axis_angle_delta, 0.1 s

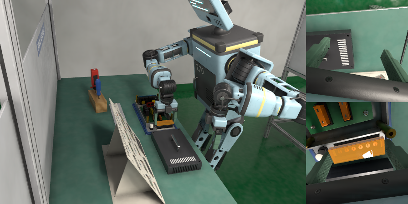R 339 86 56, -1 0 -100, -100 1 1, 96. L 263 451 184, 1 0 -100, 31 95 1, 96. Base. Camera 792 1216 806, -28 -84 -46, -96 29 6

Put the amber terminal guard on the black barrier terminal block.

right position: -0.1 0.0 -0.4; rotation: -0.10 -0.76 0.64 0.5; gripper: 8.6
left position: 0.0 0.0 0.0
base: 0.0 0.0 0.0
